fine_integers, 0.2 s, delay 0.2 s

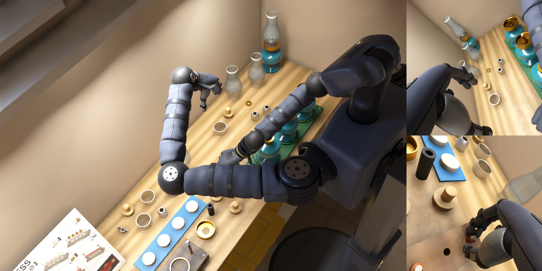R 440 147 43, 0 0 -100, 66 75 0, 17, tips 15 30 124, 24 63 125, 6 63 125, -10 40 65, -21 39 59. L 537 112 392, 0 0 -100, -29 96 0, 75, tips 15 -1 124, 24 -91 125, 7 -92 125, -10 -41 66, -21 -39 60. Base. Camera -246 708 1479, 50 -34 -79, -68 -73 -11
43982,14723,4279,-11087,-29388,-23,1726,1529,3032,12375,2356,6262,12515,625,6254,12497,-1010,4005,6524,-2108,3900,5905,53727,11220,39210,4575,-31044,-34,7525,1471,-134,12444,2375,-9112,12537,659,-9206,12520,-1033,-4050,6573,-2109,-3886,5971,0,0,0

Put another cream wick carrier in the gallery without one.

43999,14714,4250,-10989,-29425,-18,552,1532,3543,12430,2361,5398,12572,625,5440,12554,-971,4005,6553,-2071,3903,5975,52639,11349,39505,4933,-30989,-31,3822,1472,-1974,12447,2363,-6998,12541,659,-7098,12526,-1041,-4036,6568,-2066,-3894,5981,0,-1,1
